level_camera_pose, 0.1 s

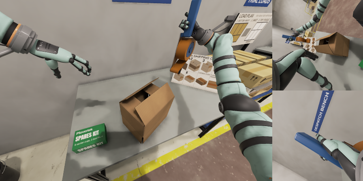R 200 29 492, -86 -43 -28, -34 6 94, 0, tips 55 80 66, 18 37 68, 4 35 61. L -216 164 276, -9 94 33, -97 0 -26, 81, tips 13 8 104, 18 -84 106, 3 -88 105. Base. Head 0 33. Camera 566, 0 66 76, 100 0 0
R550507373414457472466506594000t500500500i500500500m500500500 L446541319491594533403500474081t500500500i500500500m500500500 B500500500 E500500

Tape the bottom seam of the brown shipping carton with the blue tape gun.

R551507373414457471466506594000t499500501i500499494m500501494 Lt500500499i500497499 E501500
